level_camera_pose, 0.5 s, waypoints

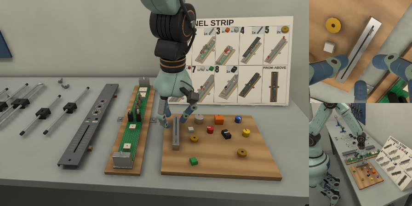R 34 344 433, 0 100 0, -99 0 10, 37, tips 0 -27 147, 23 13 147, -23 13 147. Base. Camera 404, -3 56 83, 100 5 0
R508586358500600500401500510037t500500500i500500500m500500500 B500500500

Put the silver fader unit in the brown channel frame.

R509597361500600500400500509041t500498500i501501500m499501500
